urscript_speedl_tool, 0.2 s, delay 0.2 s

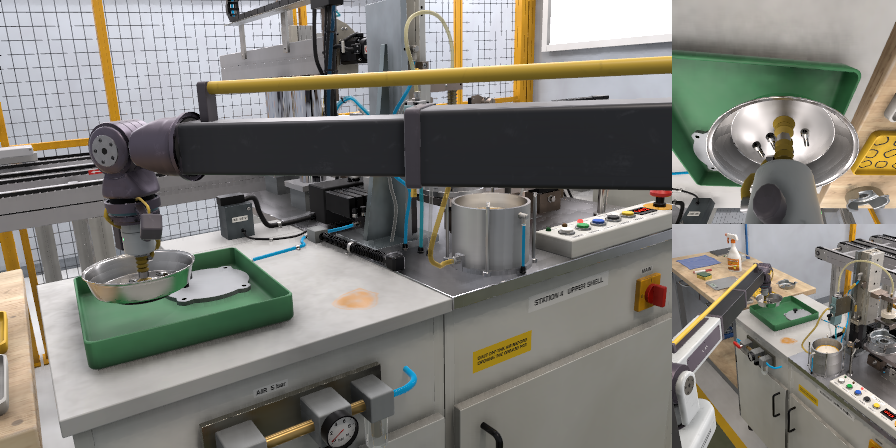R -275 266 716, 0 100 -1, -71 0 -71, 0. Camera 338, -1 26 97, 100 6 0

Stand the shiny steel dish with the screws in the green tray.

speedl(in_tool([-0.001, 0.002, 0.082, 0.01, -0.05, 0.00]), a=5)
rq_move(255)
